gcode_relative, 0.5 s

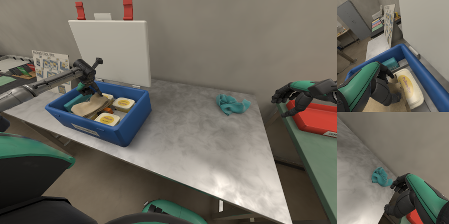R 531 -236 1051, 17 4 -98, 95 26 18, 47, tips 15 16 124, 21 78 125, 4 77 125, -12 78 122, -28 80 109. L 489 637 947, 21 0 -98, 4 -100 0, 28, tips 15 -16 125, 15 -75 125, 6 -44 74, -10 -40 66, -21 -39 59. Base. Head 20 40. Camera 120 29 1332, 66 26 -71, 34 -94 -3

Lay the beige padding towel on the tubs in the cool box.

T2 G91 G1 X-8.8 Y-18.2 Z41.5 A-0.1 B1.3 C-3.9 S25.2
T2 M100 (thumb) 0.1 -1.8 0.1
